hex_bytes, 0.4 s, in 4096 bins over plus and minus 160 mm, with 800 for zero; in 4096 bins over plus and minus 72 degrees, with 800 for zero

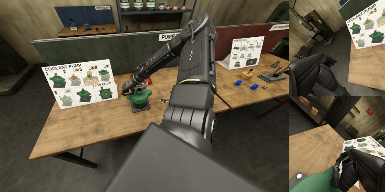R -110 479 443, -8 100 2, -98 -7 -16, 5, tips 13 26 90, 18 49 92, 6 37 54, -8 35 48, -18 35 44. L -476 293 121, 0 100 0, 83 0 -56, 81, tips 13 10 103, 18 -89 104, 3 -90 105, -11 -90 102, -24 -88 86. Base. Head -56 48. Camera 598, 0 74 67, 100 0 0

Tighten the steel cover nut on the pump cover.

7F97E98097D8831D03FFF8008008008008008007FE8077F1800800800800800800800800800800800800000800800800800800800800800800800800800800800800800800800800800
